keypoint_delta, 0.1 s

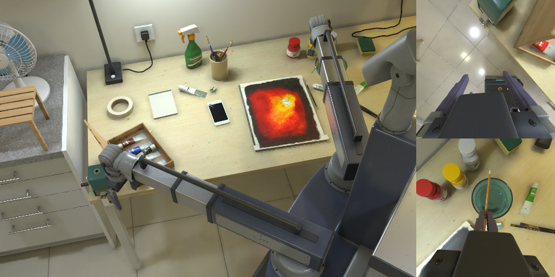R 405 1337 1503, 23 93 28, 76 1 -65, 6. L -373 1353 842, 0 100 0, 49 0 87, 80. Camera 2222, -5 78 63, 100 7 0

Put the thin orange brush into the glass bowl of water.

R541499533506497506511497498 L500500500
